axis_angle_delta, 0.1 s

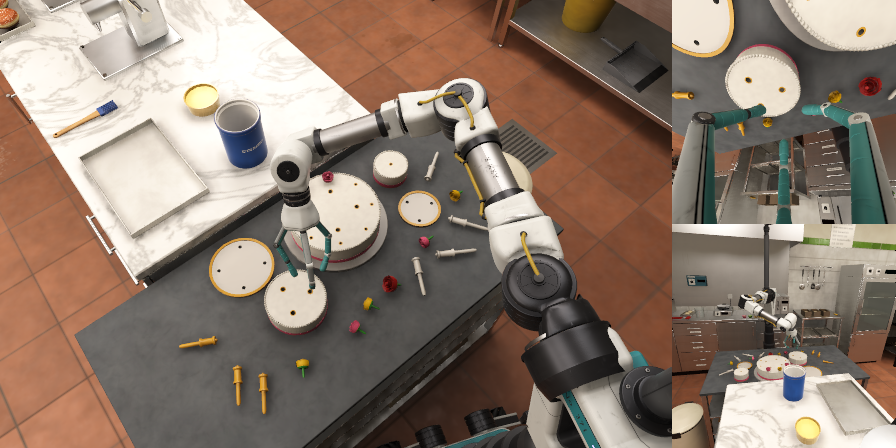R 344 -508 146, 5 46 -89, -84 51 21, 63, tips 0 -38 199, 33 19 199, -33 19 199. Base. Camera 398 22 1258, -12 -50 -86, -96 28 -3

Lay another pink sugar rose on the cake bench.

position: -2.5 -6.5 0.0; rotation: -0.97 0.10 0.23 6.6; gripper: 6.4; thumb: 0.0 0.0 0.0; index: 0.0 0.0 0.0; middle: 0.0 0.0 0.0
base: 0.0 0.0 0.0
